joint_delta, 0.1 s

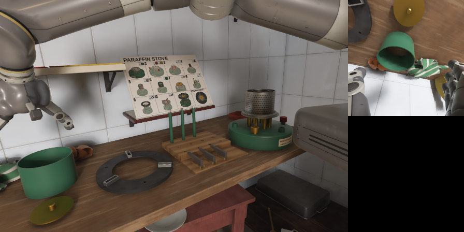R joints -68 62 29 47 -73 70 -47, 308 813 199, 39 30 -87, -62 79 0, 152, tips 0 -102 170, 30 100 172, 0 101 172, -30 101 172. Torso joints 805. Base. Camera -228 487 355, 96 -12 -25, -14 -99 -6

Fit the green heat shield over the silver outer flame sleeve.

R511521499489502476499500t500500500i500501501m500500500r500500500 B500500500
